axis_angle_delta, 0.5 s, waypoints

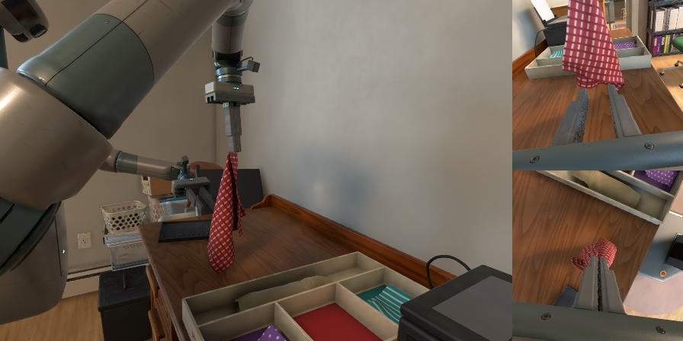R 522 110 338, 2 -14 -99, -98 -18 0, 2. L 507 269 133, 3 -96 -27, -100 -4 0, 30. Base. Camera 158 -584 423, 52 84 -18, 85 -52 2

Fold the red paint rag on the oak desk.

right position: 0.7 -0.2 0.0; rotation: 0.00 0.01 1.00 16.3; gripper: 0.0
left position: -0.3 -0.4 0.2; rotation: 0.62 -0.79 0.01 0.1
base: 0.0 0.0 0.0
